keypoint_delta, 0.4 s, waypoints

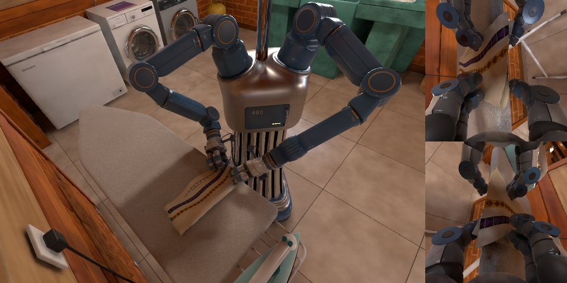R -37 707 528, 19 39 -90, -43 -79 -44, 35, tips 0 -29 116, 15 28 117, -15 29 117. L 27 706 467, -84 53 -13, 43 79 44, 35, tips 0 29 116, 15 -28 117, -15 -29 117. Camera 1586, -7 73 68, 100 10 0

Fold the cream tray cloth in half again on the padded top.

R503487503496492495505508504t500504499i500495500m500495500 L504488503494490495504509506t500494499i500506499m500505499
